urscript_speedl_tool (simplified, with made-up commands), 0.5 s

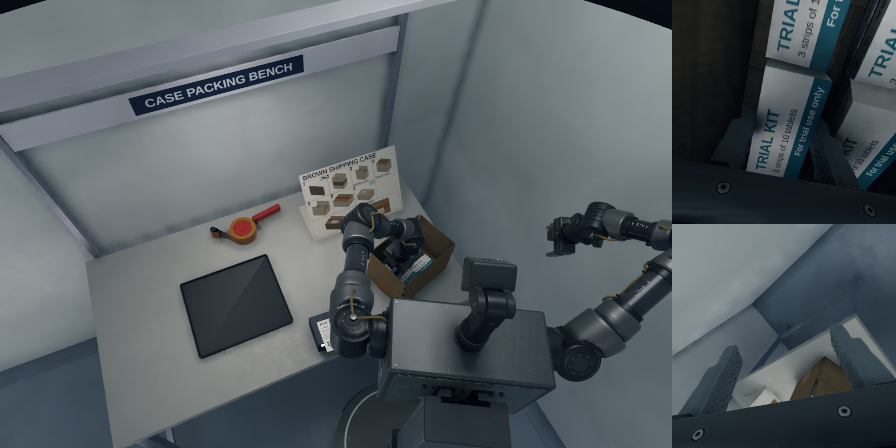R 728 1278 788, 4 93 37, -9 38 -92, 80. L 243 1572 845, -11 99 13, 66 17 -73, 46. Base. Camera 1649, 1 83 55, 100 -2 0

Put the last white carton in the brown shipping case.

right: speedl(in_tool([0.000, 0.000, 0.000, 0.00, 0.00, 0.00]), a=5)
right: rq_move(70)
left: speedl(in_tool([-0.001, 0.001, 0.021, 0.00, 0.00, 0.00]), a=5)
left: rq_move(114)
set_base([0.000, 0.000, 0.000])
